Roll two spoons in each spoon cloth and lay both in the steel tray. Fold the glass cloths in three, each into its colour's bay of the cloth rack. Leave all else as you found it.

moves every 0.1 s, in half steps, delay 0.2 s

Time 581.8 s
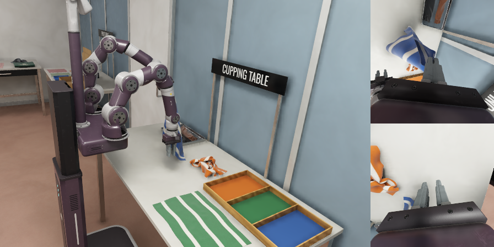C521 R487691610500600500415500448021e465569596 L484620675547583530569445546003e393545649

hold
L497496501
L498498499501500498500
L498498499
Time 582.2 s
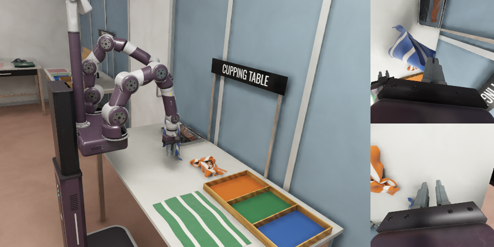C521 R487691610500600500415500448021e465569596 L483617675548582529570443543003e391544649

hold
hold
hold
hold
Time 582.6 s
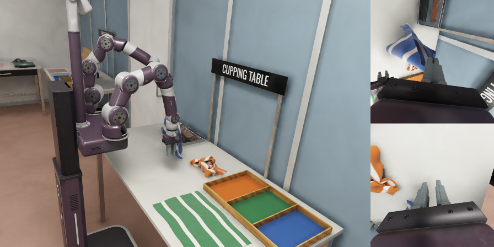C521 R487691610500600500415500448021e465569596 L483617675549582530570443542003e391544649

hold
hold
hold
hold
